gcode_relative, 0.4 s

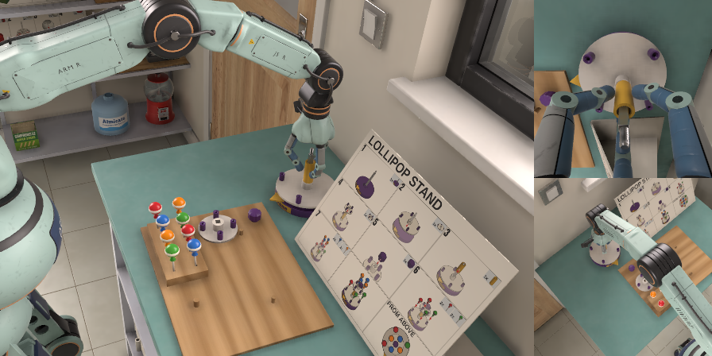R 674 -13 92, 1 -1 -100, 85 -52 1, 26, tips 0 -20 145, 18 11 146, -18 11 146. Base. Camera 114 -968 911, 34 71 -61, 92 -38 6

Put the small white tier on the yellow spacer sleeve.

G91 G1 X0.2 Y0.0 Z42.5 A0.0 B0.0 C0.0 S31.5
M100 (thumb) 0.0 -1.2 0.5
M100 (index) 0.8 0.4 1.0
M100 (middle) -0.8 0.9 1.0
